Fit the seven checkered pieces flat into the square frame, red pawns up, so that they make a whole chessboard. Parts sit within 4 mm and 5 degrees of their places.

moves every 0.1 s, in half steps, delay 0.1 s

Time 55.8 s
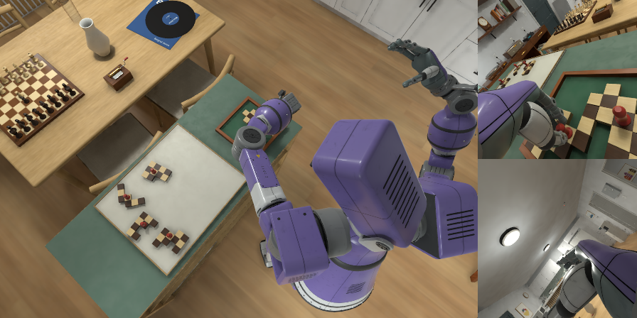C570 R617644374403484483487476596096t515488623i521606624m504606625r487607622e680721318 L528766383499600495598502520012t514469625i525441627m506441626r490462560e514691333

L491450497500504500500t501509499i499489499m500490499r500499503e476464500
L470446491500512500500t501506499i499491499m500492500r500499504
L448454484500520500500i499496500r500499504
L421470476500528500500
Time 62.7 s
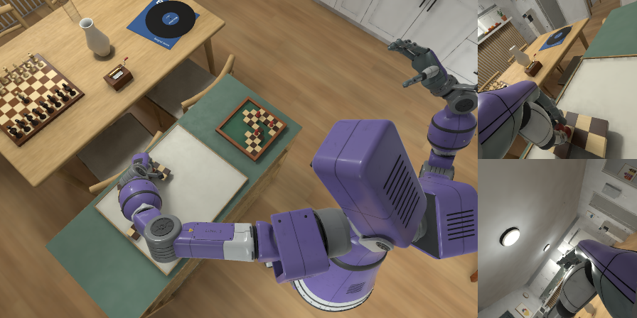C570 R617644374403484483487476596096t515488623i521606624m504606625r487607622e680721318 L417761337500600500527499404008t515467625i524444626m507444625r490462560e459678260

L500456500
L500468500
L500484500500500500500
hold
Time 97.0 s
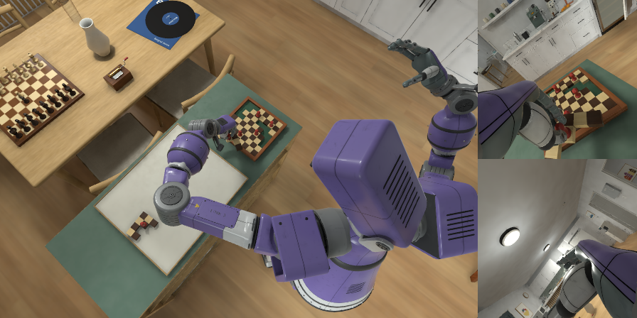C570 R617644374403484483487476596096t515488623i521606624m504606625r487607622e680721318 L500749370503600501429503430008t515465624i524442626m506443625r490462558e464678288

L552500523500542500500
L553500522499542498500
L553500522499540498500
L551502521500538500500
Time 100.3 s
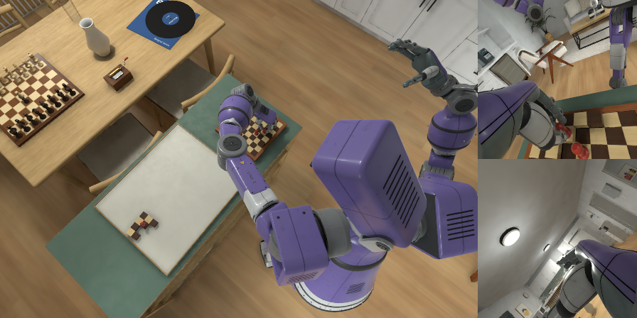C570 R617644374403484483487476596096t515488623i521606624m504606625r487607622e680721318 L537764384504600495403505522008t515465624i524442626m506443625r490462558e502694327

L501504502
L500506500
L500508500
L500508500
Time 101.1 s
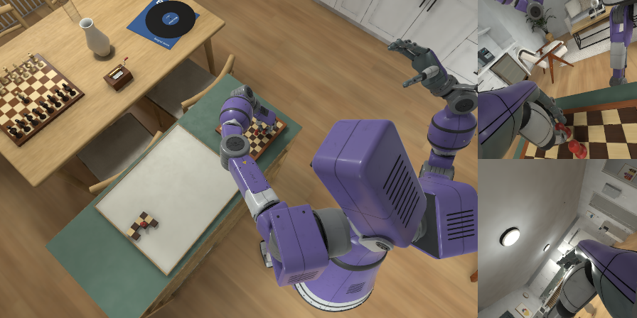C570 R617644374403484483487476596096t515488623i521606624m504606625r487607622e680721318 L537767384504600495403505522008t515465624i524442626m506443625r490462558e504696328

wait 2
L500500500
hold
Lt501493498i499504499m500503499
Lt500498500i500501500m500501500
L500498500t500501500i500499500m500499500
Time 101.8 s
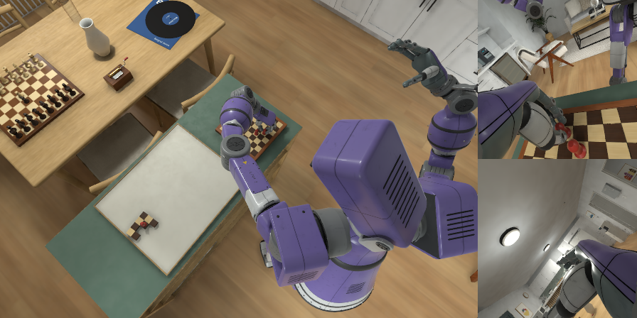C570 R617644374403484483487476596096t515488623i521606624m504606625r487607622e680721318 L537767384504600495403505522009t515466624i524441626m506442625r490462558e504696328

L500496500t500501500i500499500m500499500
L500496500t500502500i500498500m500498500
L500490500t500502500i500498500m500497500e494488502
L500482500t500505500i500493500m500494500r500500501e490482500
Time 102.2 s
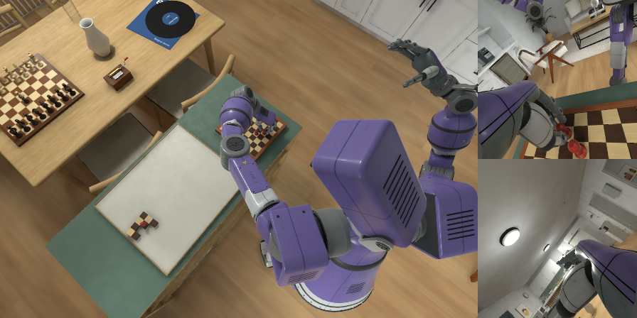C570 R617644374403484483487476596096t515488623i521606624m504606625r487607622e680721318 L537766384504600495403505522013t515468625i525439626m506440625r490462558e504695328

L497466499500498500500t500508500i499491500m500491500r500499504
L493452497500496500500t500506500i499493499r500499505
L482448491499488498500r500499505
L470452484498480497500r500499504
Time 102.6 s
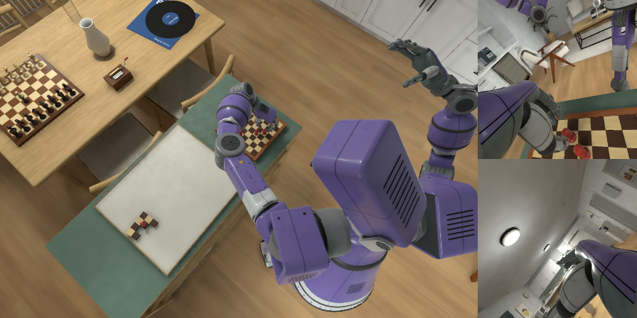C570 R617644374403484483487476596096t515488623i521606624m504606625r487607622e680721318 L536758384504600496402505518029t515475625i524431625m506431625r490461563e497690326

L457468476495472496500
L449486472495466496500i500501500e431486448
L443498466495462496500e428488438
L445500465497460495500e435492433
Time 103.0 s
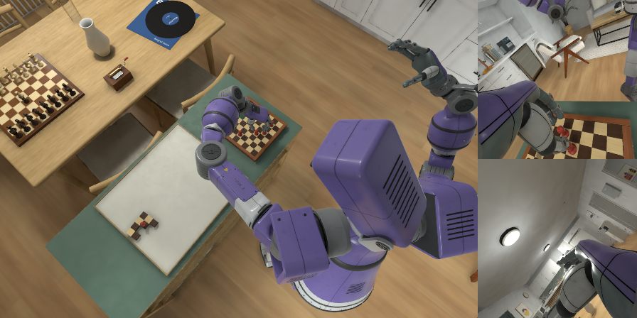C570 R617644374403484483487476596096t515488623i521606624m504606625r487607622e680721318 L526753378507600494400507495029t515475625i524431625m506431626r490460566e483687315

L444502463497460495500e439494428
L444502463497460495500e446494428
L444504463497462495500e452494429
L445498465498462494500e456492428
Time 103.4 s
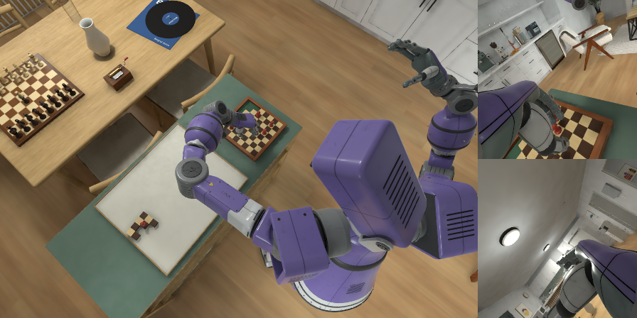C570 R617644374403484483487476596096t515488623i521606624m504606625r487607622e680721318 L515753371512599495406510468029t515475625i524431625m506431626r490460566e471685301

L441502460497460492500e460492423
L441500460498460494500
L442498462498462494500
L444502461498462494500
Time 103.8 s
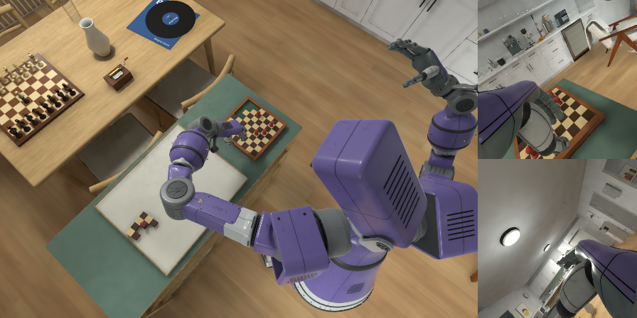C570 R617644374403484483487476596096t515488623i521606624m504606625r487607622e680721318 L503754363518598498419513442029t515475625i524432625m506431626r490460566e464683285

L446500460500462493500
L445500458501462494500
L445500458501460494500
L446502460499460496500
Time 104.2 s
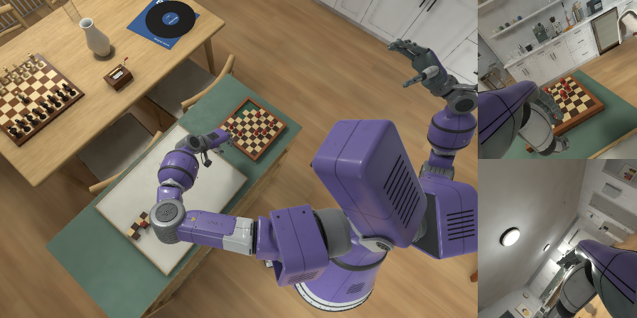C570 R617644374403484483487476596096t515488623i521606624m504606625r487607622e680721318 L492753355522598504439516422029t515475625i524432625m506431626r490460566e460681269

L447502458501462494500
L449502457501462494500
L445500455501460494500
L448500456501462494500
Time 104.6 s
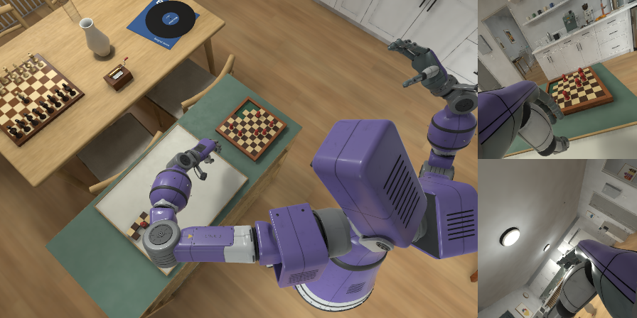C570 R617644374403484483487476596096t515488623i521606624m504606625r487607622e680721318 L481754346524597510464519409029t515475625i524432625m506431626r490460566e460678255

L446502452503460493500
L447502454504460495500
L448500456504462495500
L450500454502462496500e514492442
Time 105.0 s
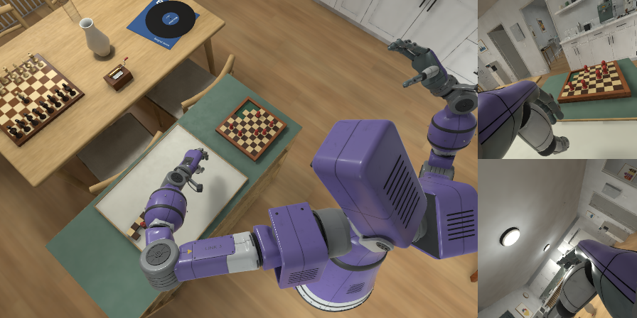C570 R617644374403484483487476596096t515488623i521606624m504606625r487607622e680721318 L470754337523595519492522403029t515475625i524432625m506431626r490460566e461673243

L450500454502462496500e518502437
L448500453505460497500
L448498453507460495500
L453504452505462497500
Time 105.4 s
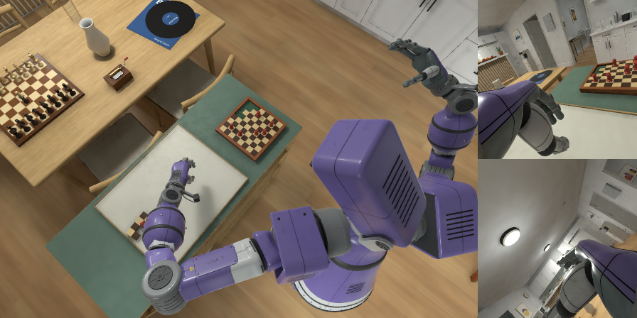C570 R617644374403484483487476596096t515488623i521606624m504606625r487607622e680721318 L459754328519594528519524405029t515475625i524432625m506431626r490460566e465674231

L454500454503462498500
L453500452503460498500
L452502451506460498500
L454502454506462498500e517494469
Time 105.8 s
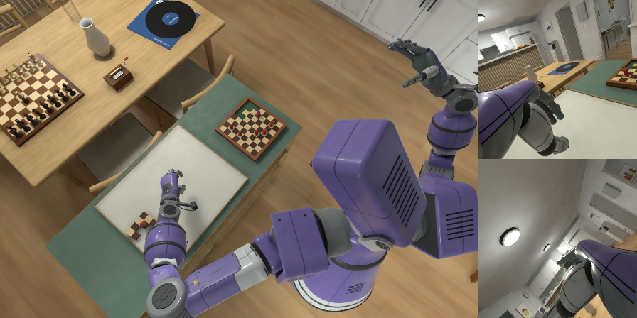C570 R617644374403484483487476596096t515488623i521606624m504606625r487607622e680721318 L449754318512593536545527415029t515475625i524432625m506431626r490460566e470674222

L456500453506462498500e513480479
L457500454504462499500e508476487
L456500453504460499500
L456500450504460499500
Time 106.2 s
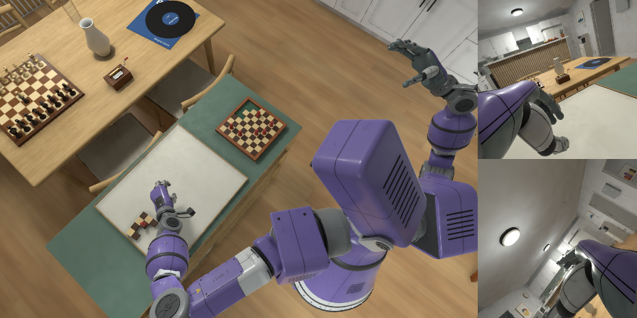C570 R617644374403484483487476596096t515488623i521606624m504606625r487607622e680721318 L439754309502591541567529432029t515475625i524432625m506431626r490460566e472670218

L457502452506462501500e503482498
L457502452506460501500e503484498
L456502450506460501500e503488498
L456502450506460501500e499488503
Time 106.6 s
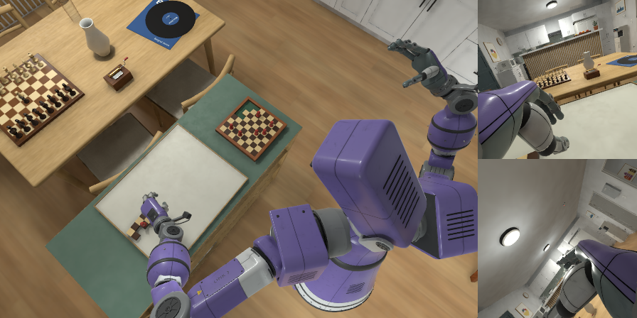C570 R617644374403484483487476596096t515488623i521606624m504606625r487607622e680721318 L430754299490589544583532455029t515475625i524432625m506431626r490460566e473667217

L460500452504462502500e496484508
L460502452504460502500
L460506452505460504500
L462514455505462504500
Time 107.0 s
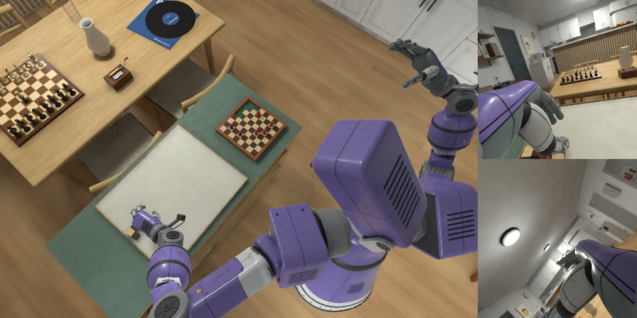C570 R617644374403484483487476596096t515488623i521606624m504606625r487607622e680721318 L421754289477587543592534480029t515475625i524432625m506431626r490460566e473665218

L467526459504466502500
L473536468501472502500
L481532479501482502500
L490520490501490502500
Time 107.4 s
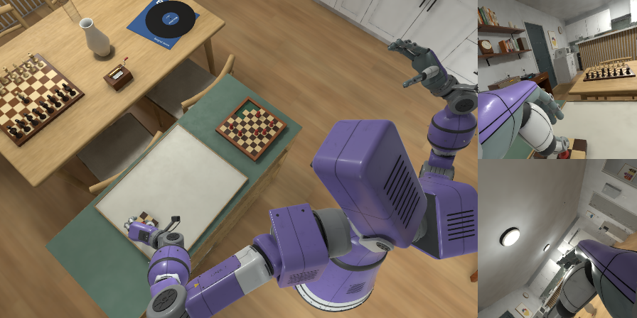C570 R617644374403484483487476596096t515488623i521606624m504606625r487607622e680721318 L415760282467586539593536500029t515475625i524432625m506431626r490460566e470669222

L497508495
hold
L500500500
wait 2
L500496500
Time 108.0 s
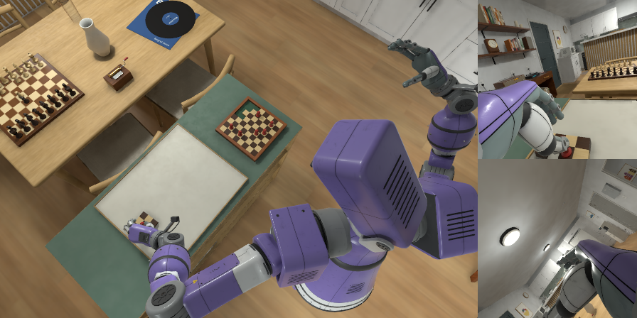C570 R617644374403484483487476596096t515488623i521606624m504606625r487607622e680721318 L415761281466586539593536501029t515475625i524432625m506431626r490460566e469669223

L500490500
L500478500
L500468500
L500458500
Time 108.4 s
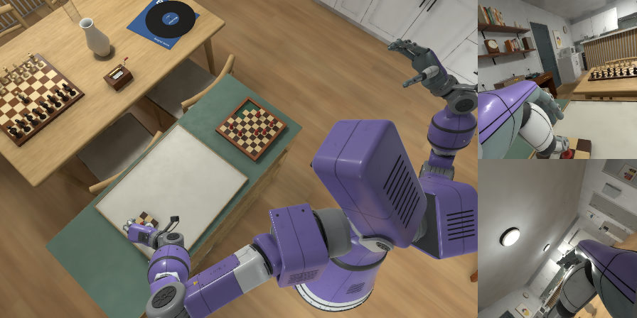C570 R617644374403484483487476596096t515488623i521606624m504606625r487607622e680721318 L414758281466586539593536501029t515475625i524432625m506431626r490460566e471667220

L500456500
L502466499
L500478500
L500490500
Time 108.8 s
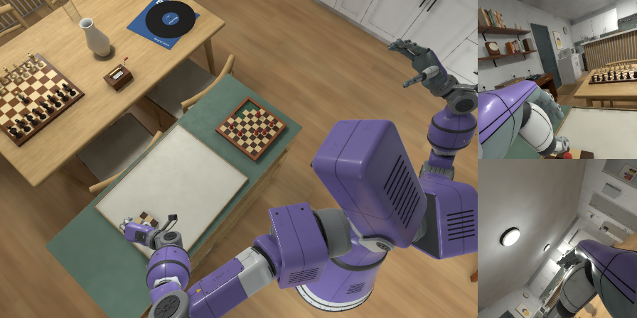C570 R617644374403484483487476596096t515488623i521606624m504606625r487607622e680721318 L415750281466586539593536501029t515475625i524432625m506431626r490460566e473663217

hold
hold
hold
L499498503
L497496507498504501500
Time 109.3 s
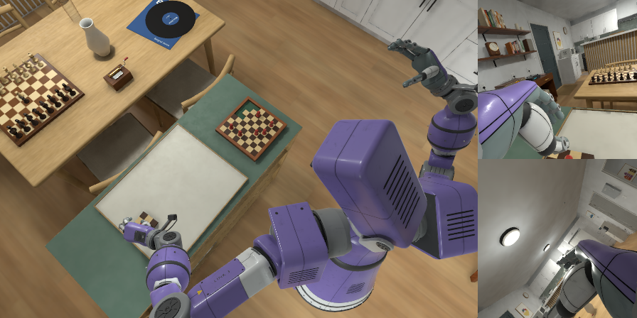C570 R617644374403484483487476596096t515488623i521606624m504606625r487607622e680721318 L415749281466586539593536501029t515475625i524432625m506431626r490460566e473663217

L497492514498508501500
L496488522498512504500
L496486529498516504500e495490513
L495482539496522505500e491486518
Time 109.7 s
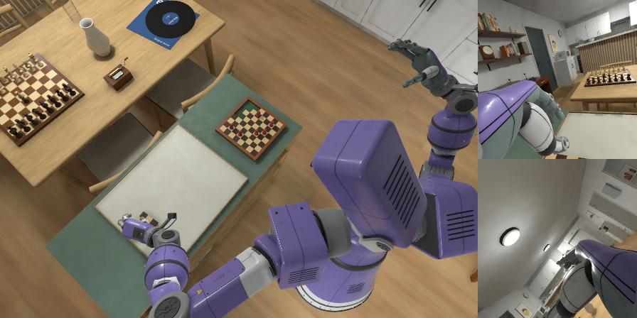C570 R617644374403484483487476596096t515488623i521606624m504606625r487607622e680721318 L414747285468586540592538493029t515475625i524432625m506431626r490460566e473662218

L497480548495526503500e491484518
L498476554495530506500e491486518
L503480558492534506500e490486524
L508478565490538507500e489484527
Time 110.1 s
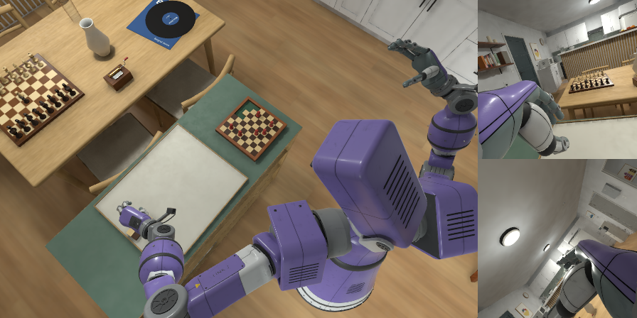C570 R617644374403484483487476596096t515488623i521606624m504606625r487607622e680721318 L414743296473586542587541473029t515475625i524432625m506431626r490460566e471658223

L514480570489540505500e487484531
L518484570486542505500e486486533
L524488571482546505500e486486536
L530496569478548507500e487490538
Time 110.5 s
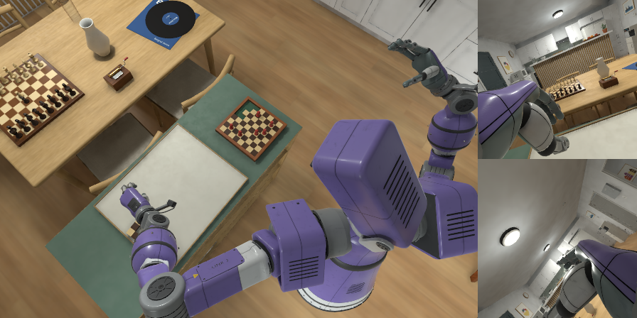C570 R617644374403484483487476596096t515488623i521606624m504606625r487607622e680721318 L418740310482590540573539444029t515475625i524432625m506431626r490460566e468655230

L533500567477550506500e487492538
L537506562475550505500e485496542
L537510555470550506500e485498542
L538520545468548507500
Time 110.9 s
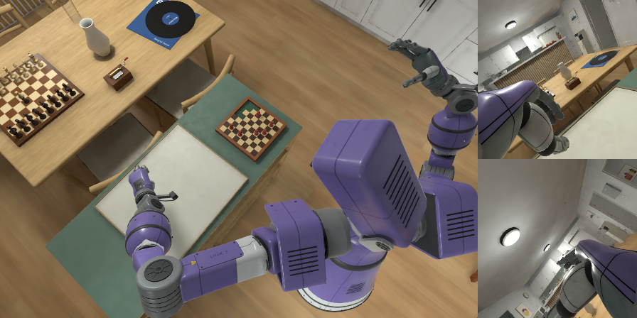C570 R617644374403484483487476596096t515488623i521606624m504606625r487607622e680721318 L425741322490596527547529416029t515475625i524432625m506431626r490460566e465654238

L538526537464548508500
L532528526462546509500e488510542
L526532516461544510500e488518540
L516532509459540511500e489524537
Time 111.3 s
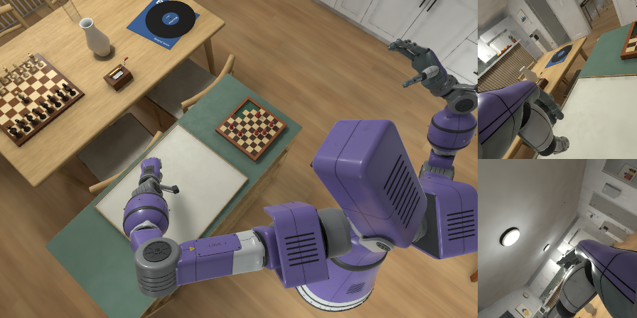C570 R617644374403484483487476596096t515488623i521606624m504606625r487607622e680721318 L432747327489599504514506401029t515475625i524432625m506431626r490460566e462656247

L509532499459536511500e490522536
L503530493459534511500e490530531
L499524488462528512500e491532526
L501520487465524509500e492534517
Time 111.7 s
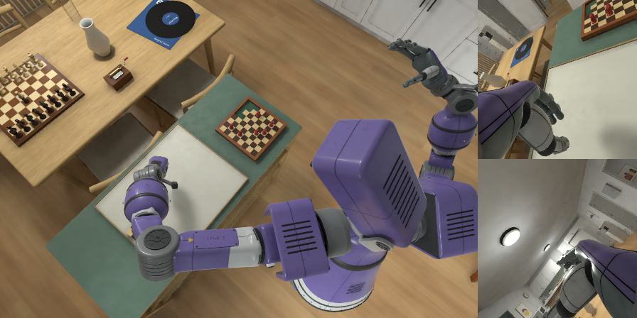C570 R617644374403484483487476596096t515488623i521606624m504606625r487607622e680721318 L433753325480596479491477403029t515475625i524432625m506431626r490460566e461662254

L509516492470522506500e493536514
Re501502502 L515508497477520501500e496540508
L520500501483516497500
L524492503489514495500e499550488
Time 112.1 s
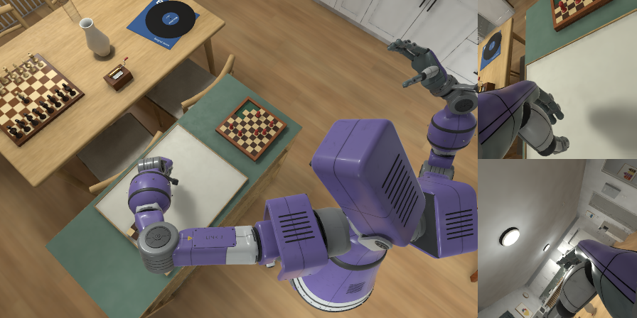C570 R617644374403484483487476596096t515488623i521606624m504606625r487607622e680721318 L435755324474590466479461411029t515475625i524432625m506431626r490460566e460670256

L526494502496508491500e501558480
L524490503505500487500e503568469
L514490500516490484500e513580455
L504494492525476483500
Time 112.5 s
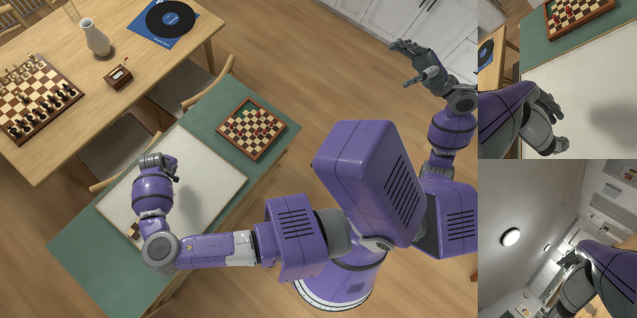C570 R617644374403484483487476596096t515488623i521606624m504606625r487607622e680721318 L440754324481593469474465410029t515475625i524432625m506431626r490460566e461683250

L492492491533464485500
L484496487533454487500e540594446
L478506479529444490500e549592447
L471510471527436494500e555586450
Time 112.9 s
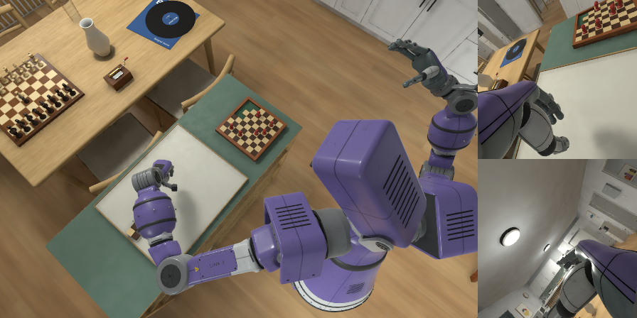C570 R617644374403484483487476596096t515488623i521606624m504606625r487607622e680721318 L438753322497599487502487401029t515475625i524432625m506431626r490460566e469703238

L462514463527428496500e559578452
L458508456528422498500e567572452
L457506452526424499500e564560459
L458500446527428501500e565552463
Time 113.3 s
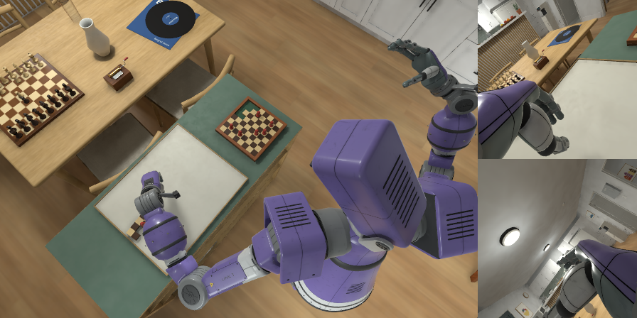C570 R617644374403484483487476596096t515488623i521606624m504606625r487607622e680721318 L430755314502600506552505415029t515475625i524432625m506431626r490460566e481717228

L459496443527432504500e562544467
L464492440526436506500e562540470
L469490441526444506500e557532473
L472488441524450508500e554528476
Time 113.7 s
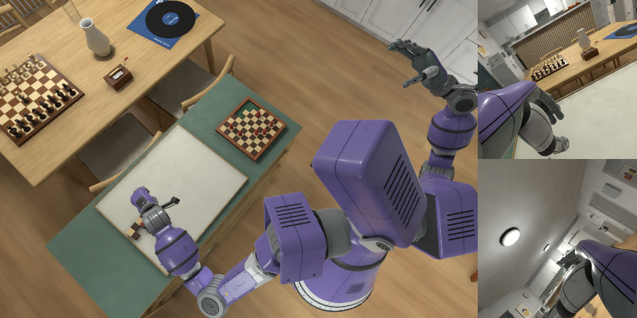C570 R617644374403484483487476596096t515488623i521606624m504606625r487607622e680721318 L422754302492597524584520449029t515475625i524432625m506431626r490460566e494726222

L475484442523454509500e550524481
L479486441520458508500e549522483
L484482445520464508500e543516485
L488484450517470508500e538512488
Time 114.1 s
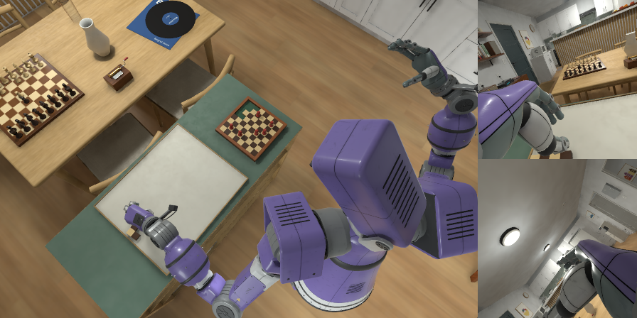C570 R617644374403484483487476596096t515488623i521606624m504606625r487607622e680721318 L417750291478591535593530479029t515475625i524432625m506431626r490460566e504730218

L491488455514474507500e532510490
L492488464512478507500e528508491
L494492470508484504500
L496492481507490503500
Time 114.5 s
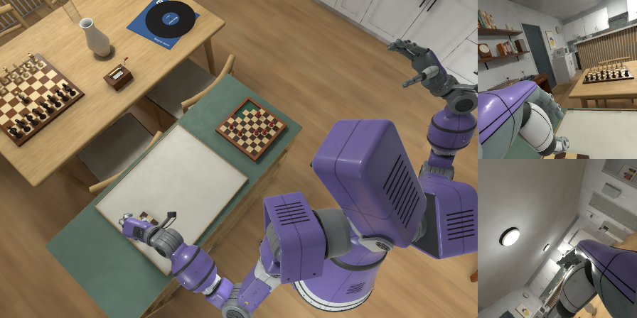C570 R617644374403484483487476596096t515488623i521606624m504606625r487607622e680721318 L415747283468587538593535497029t515475625i524432625m506431626r490460566e510732216

L499496488504494502500
hold
hold
hold
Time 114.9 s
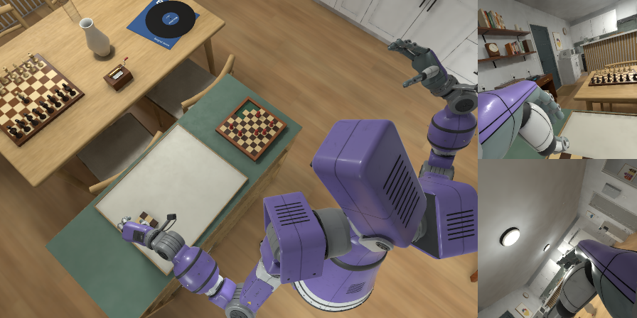C570 R617644374403484483487476596096t515488623i521606624m504606625r487607622e680721318 L415747281466586539593536501029t515475625i524432625m506431626r490460566e511732217

L500508500
L500516500
L500528500e507504503
L500540500e508506504
L500550500
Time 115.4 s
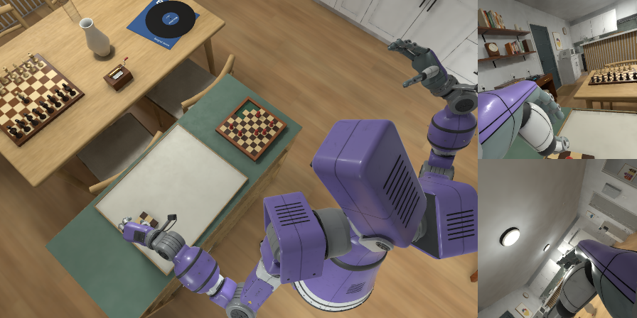C570 R617644374403484483487476596096t515488623i521606624m504606625r487607622e680721318 L414751281466586539593536500029t515475625i524432625m506431626r490460566e512733217

L499556498
L500554500
L501546497
L502538499499498498500
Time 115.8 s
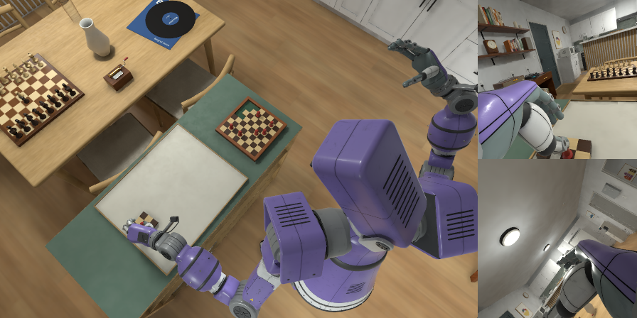C570 R617644374403484483487476596096t515488623i521606624m504606625r487607622e680721318 L414762281466586539593536500029t515475625i524432625m506431626r490460566e515736220

L500532500
L500522500
L500514500
L500508500
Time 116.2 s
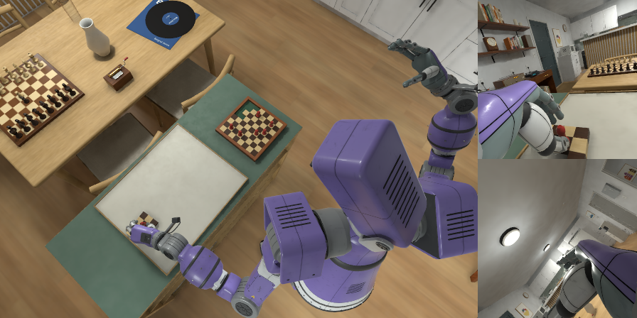C570 R617644374403484483487476596096t515488623i521606624m504606625r487607622e680721318 L414768281467586538593536501029t515475625i524432625m506431626r490460566e516738221

L500506500
hold
hold
hold
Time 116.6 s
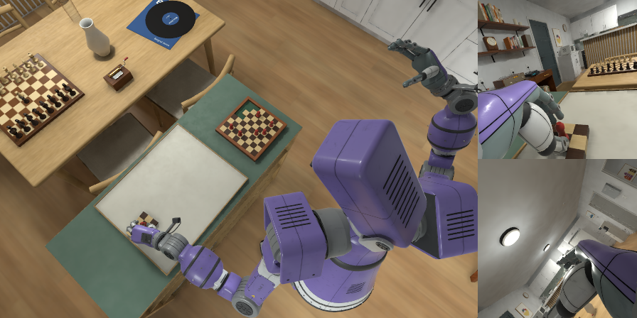C570 R617644374403484483487476596096t515488623i521606624m504606625r487607622e680721318 L414769281467586538593536501029t515475625i524432625m506431626r490460566e516738222

Lt500494500i500505500m500505500
hold
Lt500494500i500505500m500506500
Lt500495500i500505500m500506500
Lt500495500i500505500m500506500
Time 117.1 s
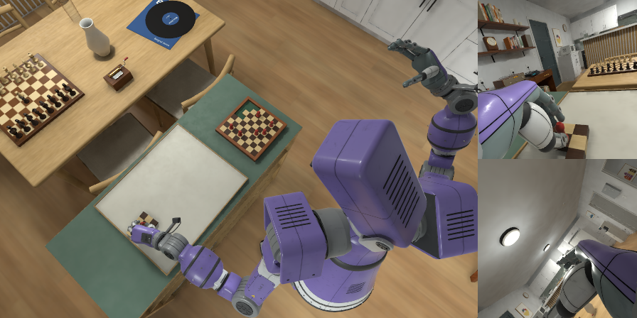C570 R617644374403484483487476596096t515488623i521606624m504606625r487607622e680721318 L414769281467586538593536501015t515468625i524438625m506438626r490460566e516738222

Lt500495500i500505500m500506500
Lt500500499i500501500m500506500
Lt500500499m500503499
Lt501493498i499504499
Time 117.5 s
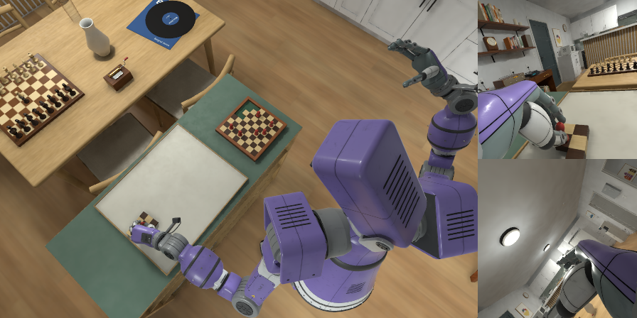C570 R617644374403484483487476596096t515488623i521606624m504606625r487607622e680721318 L414769281467586538593536501011t515468624i524440626m506444626r490460566e516738222

Lt501489498i499505499r500499498
Lt501491498i500504499r500500497
Lm500503498r500500497
Li499505498r500500497
Lr500501499
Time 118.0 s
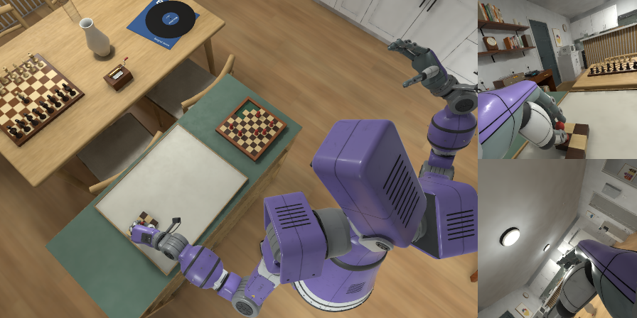C570 R617644374403484483487476596096t515488623i521606624m504606625r487607622e680721318 L414769281467586538593536501008t515465624i525440626m506443625r490460562e516738222

Lr500501499
Lr500501499
hold
Lr500501499
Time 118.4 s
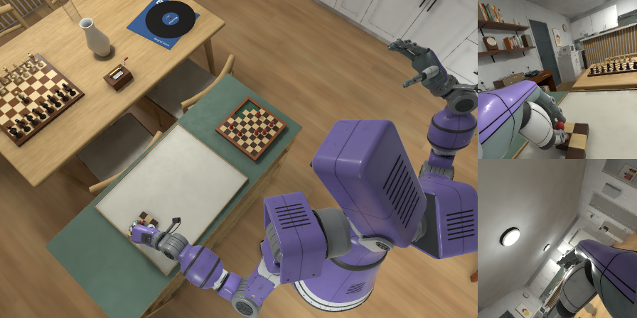C570 R617644374403484483487476596096t515488623i521606624m504606625r487607622e680721318 L414769281467586538593536501008t515465624i524441625m506443625r490461561e516738222

Li499504499r500501499
hold
hold
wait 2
L500494500
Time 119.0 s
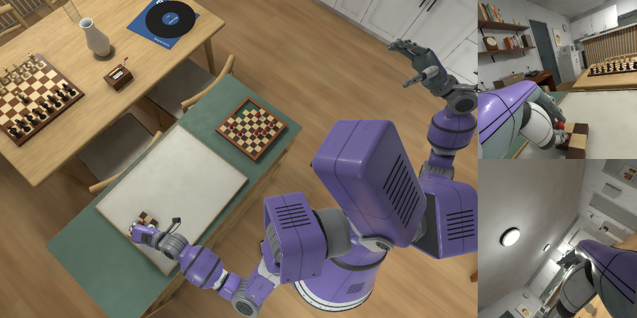C570 R617644374403484483487476596096t515488623i521606624m504606625r487607622e680721318 L414769281467586538593536501008t515465624i524440626m506443625r490462560e516738222

L500486500
L500472500
L500462500
L500450500
